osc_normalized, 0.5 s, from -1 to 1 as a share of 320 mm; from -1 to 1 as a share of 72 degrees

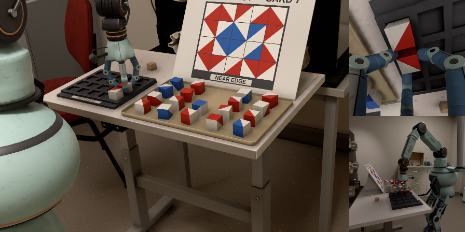R 462 121 762, 1 1 -100, 72 70 2, 35, tips 0 -24 147, 22 13 147, -23 14 147. Base. Camera -538 -780 1312, 72 52 -45, 55 -83 -9

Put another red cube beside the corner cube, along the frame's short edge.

[0.003, 0.003, 0.000, 0.000, 0.000, 0.000, 0.35, 0.000, -0.027, 0.005, 0.025, 0.015, 0.005, -0.027, 0.017, 0.005, 0.000, 0.000, 0.000]
